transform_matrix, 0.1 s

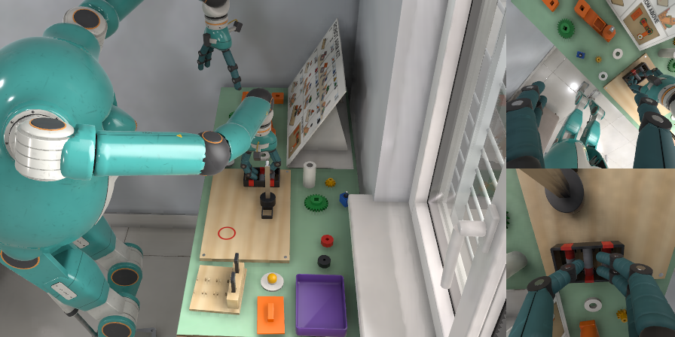R 491 102 38, 0 -1 -100, -99 13 0, 17, tips 0 -18 146, 12 16 146, -12 16 146. L 397 270 261, 0 0 -100, 60 -80 0, 126, tips 0 75 145, 12 -74 147, -12 -74 147. Base. Camera 414 -1147 1114, 3 76 -65, 100 -7 -3
right matrix: -0.125 -0.992 -0.002 0.491 -0.992 0.125 -0.006 0.102 0.007 0.001 -1.000 0.038; gripper: 0.017; thumb: 0.000 -0.018 0.146; index: 0.012 0.016 0.146; middle: -0.012 0.016 0.146
left matrix: 0.799 0.601 -0.001 0.397 0.601 -0.799 0.001 0.270 0.000 -0.001 -1.000 0.261; gripper: 0.126; thumb: 0.000 0.075 0.145; index: 0.012 -0.074 0.147; middle: -0.012 -0.074 0.147
base: 0.000 0.000 0.000

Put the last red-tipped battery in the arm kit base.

right matrix: -0.125 -0.992 -0.001 0.491 -0.992 0.125 -0.006 0.102 0.007 0.000 -1.000 0.046; gripper: 0.018; index: 0.012 0.018 0.147
left matrix: 0.799 0.601 -0.001 0.397 0.601 -0.799 0.001 0.269 0.000 -0.001 -1.000 0.261
